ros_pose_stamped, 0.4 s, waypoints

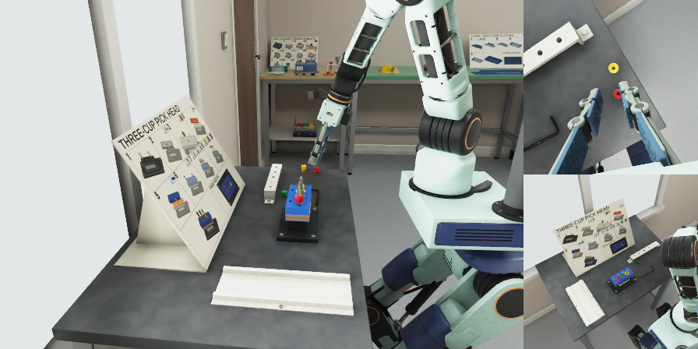R 327 -214 909, 30 -9 -95, -33 -94 -2, 28. Camera 389 923 1314, 9 -92 -38, -100 -8 -2
pose: {position: {x: 0.3268, y: -0.2136, z: 0.9094}, orientation: {x: 0.973, y: -0.169, z: 0.159, w: 0.019}}
gripper: {position: 0.0283}

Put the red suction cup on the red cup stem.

pose: {position: {x: 0.3263, y: -0.2204, z: 0.9077}, orientation: {x: 0.967, y: -0.191, z: 0.164, w: 0.026}}
gripper: {position: 0.0280}
